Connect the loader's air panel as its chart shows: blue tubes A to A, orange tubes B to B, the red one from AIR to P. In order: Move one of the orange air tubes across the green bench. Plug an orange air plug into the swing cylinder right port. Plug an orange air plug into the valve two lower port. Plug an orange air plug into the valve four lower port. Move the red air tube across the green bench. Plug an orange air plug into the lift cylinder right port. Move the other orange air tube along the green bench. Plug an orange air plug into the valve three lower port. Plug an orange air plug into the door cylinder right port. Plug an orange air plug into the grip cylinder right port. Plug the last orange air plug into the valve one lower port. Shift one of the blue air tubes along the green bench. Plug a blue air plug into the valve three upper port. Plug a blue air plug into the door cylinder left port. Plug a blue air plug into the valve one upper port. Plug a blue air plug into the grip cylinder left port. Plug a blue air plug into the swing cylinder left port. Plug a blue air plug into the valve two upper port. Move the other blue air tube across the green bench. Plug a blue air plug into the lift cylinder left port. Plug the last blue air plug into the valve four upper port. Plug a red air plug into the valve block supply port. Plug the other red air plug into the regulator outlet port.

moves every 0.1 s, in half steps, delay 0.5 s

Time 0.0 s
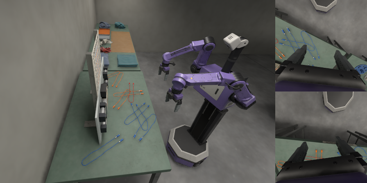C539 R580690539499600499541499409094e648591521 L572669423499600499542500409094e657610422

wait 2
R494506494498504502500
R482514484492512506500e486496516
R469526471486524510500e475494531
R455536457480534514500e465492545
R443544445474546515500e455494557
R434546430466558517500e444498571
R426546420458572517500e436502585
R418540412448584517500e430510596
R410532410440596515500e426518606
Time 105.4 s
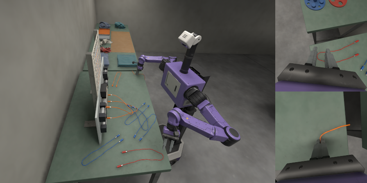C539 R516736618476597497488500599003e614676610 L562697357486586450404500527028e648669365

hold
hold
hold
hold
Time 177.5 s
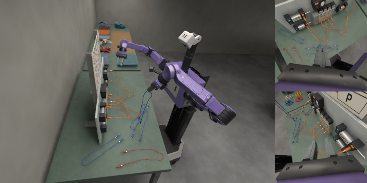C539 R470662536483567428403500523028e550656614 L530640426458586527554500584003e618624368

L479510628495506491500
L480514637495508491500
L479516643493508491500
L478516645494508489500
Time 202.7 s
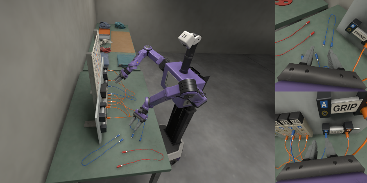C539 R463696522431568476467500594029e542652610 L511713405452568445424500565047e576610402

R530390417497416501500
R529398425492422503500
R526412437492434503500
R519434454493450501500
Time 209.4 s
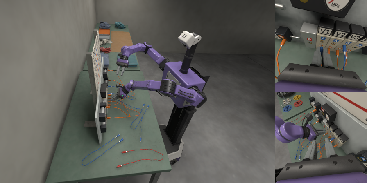C539 R474662496479567429404500528029e536641603 L464703464428568491487500599010e556627419

L472500495
hold
hold
L494500498
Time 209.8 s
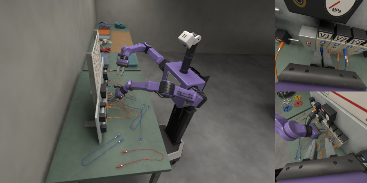C539 R474662496479567429404500528029e536641603 L461703463428569491487500599010e555630419

L503500499
L504500500
hold
hold
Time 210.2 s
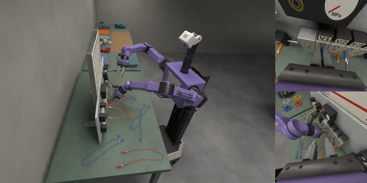C539 R475662496479567429404500528029e536641603 L459703463428569491487500599010e555631420

hold
hold
L503500499500500500518
hold
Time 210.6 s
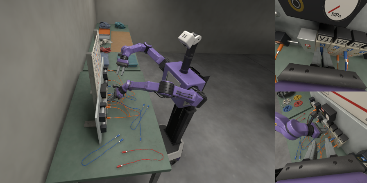C539 R474662496479567429404500528029e536641603 L459703463427568490487500599010e555630420

hold
hold
L502498501
L511486500
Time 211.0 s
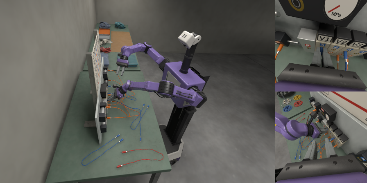C539 R474662496479567429404500528029e536641603 L459703463427568491487500599019e555630420

L523472501e512480486
L540458504
L551450502
L554450495500504500500
L549454481500506500500
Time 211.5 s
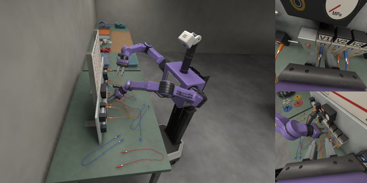C539 R474662496479567429404500528029e536641603 L459703463427568491487500599028e555629419

L539462469501510498500
L529470462500512500500
L521470470500514506500e531486448
L517470481500514515500e528492453
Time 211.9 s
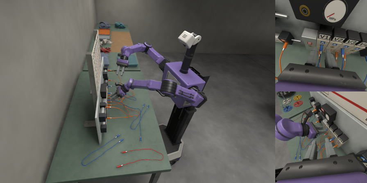C539 R474662496479567429404500528029e536641603 L466696463427568491488500599028e560623416

L514466486499516523500e529496451
R501502498 L517466481499520528500
R508508486500498500500 L521466465500522526500
R518518466 L527464446501524522500
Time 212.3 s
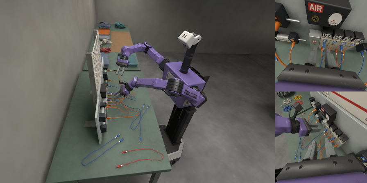C539 R474662496479567429404500528029e536641603 L472690458426568495493500600028e566618408

R534534439500496500500 L533464416502526520500
R549548414500496500500 L538462388503530519500
R562560389500494500500 L543464366503532514500
R568568374500492500500 L543466355501532507500
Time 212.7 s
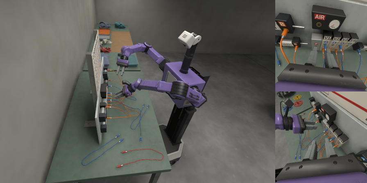C539 R474662496479567429404500528029e536641603 L474685455418558502503500600028e571618398

R571572367500492500500 L540470358499530497500
R573576368498492499500 L532470366498526490500
R574578370498492499500 L526462370496522483500
R572580370498492499517 L519450371491518479500
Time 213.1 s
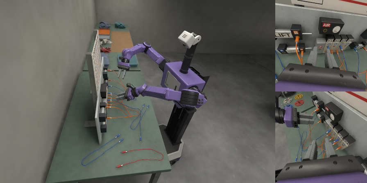C539 R479668486481568429403500526029e532639599 L479679441414548516518500598028e587621380

R572580365498492499500 L518440380487516473500
R573582362498492499500 L516440394485514470500
R576580360500492500500 L514450419486510472500e462458606
R574580364499492502500e469526351 L511460444490508478500e464478576
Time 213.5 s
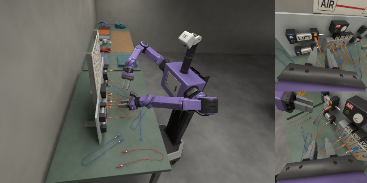C539 R490680464484568428402500522029e522633584 L485675419418549530535500594028e602610381

R573578368497492501500 L506474470e475488548
R569578373497494501500
R567574376497494501500
R562570383497494501500
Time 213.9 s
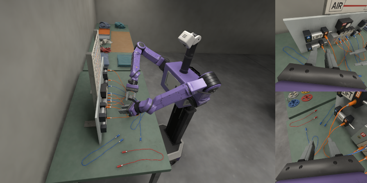C539 R502693442488568428402501518046e515630560 L488667400430562535544500590028e600596403

R556568398 L500498500
R546568415498496499500
R532562440
R518554462
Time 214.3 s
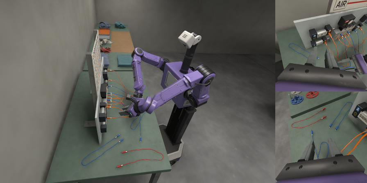C539 R513707420491568427401500513046e512638536 L489663395435568534546500589028e597594409

R508536482
hold
hold
hold
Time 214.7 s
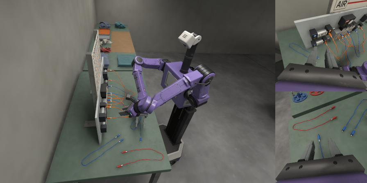C539 R523718404493568427401501510046e514648520 L489662395435568534546500589028e596594409

hold
Re506484492
Re514462482
Re522446474
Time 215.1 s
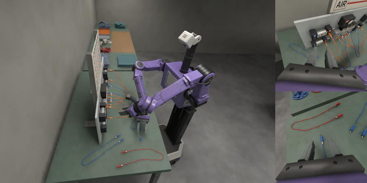C539 R524724400493567426400501510046e515652517 L489662395435568534546500589028e596594409

Re528440470
R500500500e530444469
Re525456476
hold
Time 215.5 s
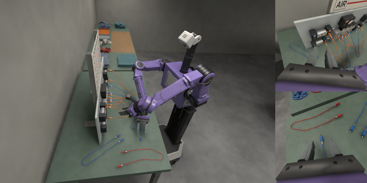C539 R524724400493567426400501510046e515650517 L489662395435568534546500589028e596594409

hold
hold
hold
hold
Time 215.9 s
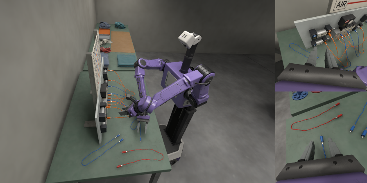C539 R524724400493567426400501510046e520641512 L489662395435568534546500589028e596594409

R501508487500498500483
R499520476
R498532464
R495538461
R496538468
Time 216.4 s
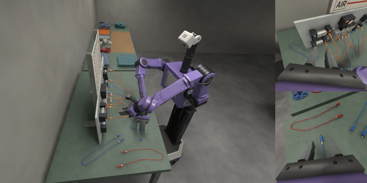C539 R524724400493567426400501510046e520640511 L489662395435568534546500589028e596594409

R497536481
R499524491499498502500
R499512497499498502472
hold
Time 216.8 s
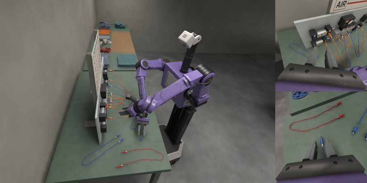C539 R524729395494567426400501509029e523643506 L489662395435568534546500589028e596594409

R500502500500500500500
hold
hold
hold
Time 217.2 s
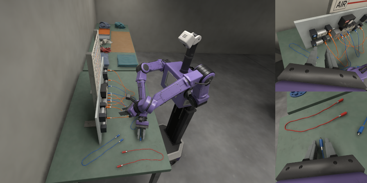C539 R523733393494567426400500508011e524648504 L489662395435568534546500589028e596594409

R500498500
R502482501
R500460504500502500500
R491438520500506500500
R482428538500512500500
R475434555500516500500
R474448561500516500500
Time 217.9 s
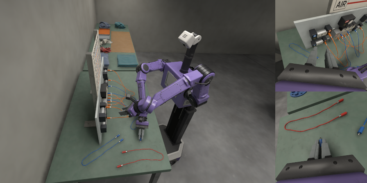C539 R523733393494567426400500508011e524647504 L489662395435568534546500589028e596594409

R490464554500514500500
R505478545500510500500
R512486540500510500500
R505486545500512500500
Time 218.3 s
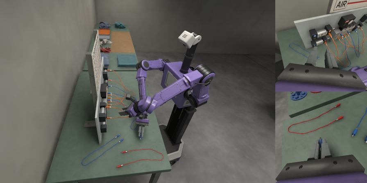C539 R522725395492567426401500511011e523641507 L489662395435568534546500589028e596594409

R493480569503518499500
R479472595503526499500e488462571
R464466626505536498500e492448592
R450462646505542498500e499440606
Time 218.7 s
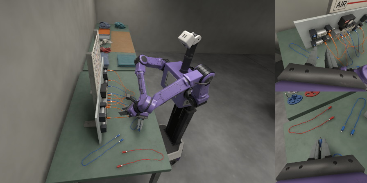C539 R520718405485567427402500520011e518636517 L489662395435568534546500589028e596594409

R439458656508546497500e508436616
R431454660509548495500
R423454658511550494500
R416454658509550493500
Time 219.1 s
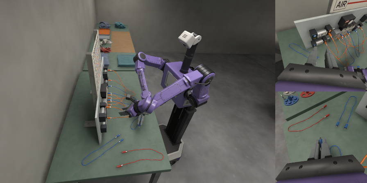C539 R519714417478568430405500531011e516631528 L489662395435568534546500589028e596594409

R411454656509550495500
R409454655506550496500
R408452652506550496500
R409450650503550497500e559486612
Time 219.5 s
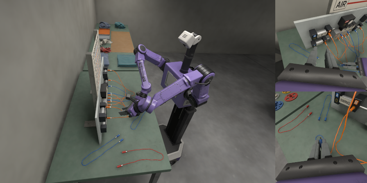C539 R509707443463570440416501554011e518621548 L489662395435568534546500589028e596594409

R410448649502550501500
R413448646499548502500
R422452641498544504500
R431456629500540506500e550528584
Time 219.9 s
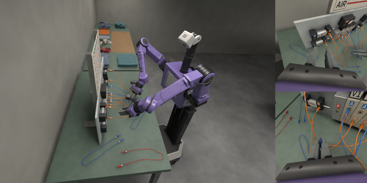C539 R494699469450574455433501575011e525616570 L489662395435568534546500589028e596594409

R446464603500532506500e535540571
R459470578499524508500e522546557
R468476556498518510500e511548546
R473478543497514512500e507550540
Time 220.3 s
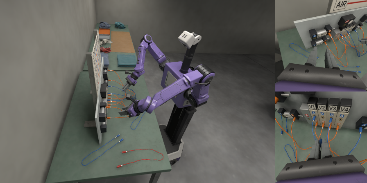C539 R480691494440574469456501590011e535617587 L489662395435568534546500589028e596594409

R470480546498514510500e504556536
R462482554500516506500e503558534
R442488560501520503500e499544523
R425492560500520500500e493522506
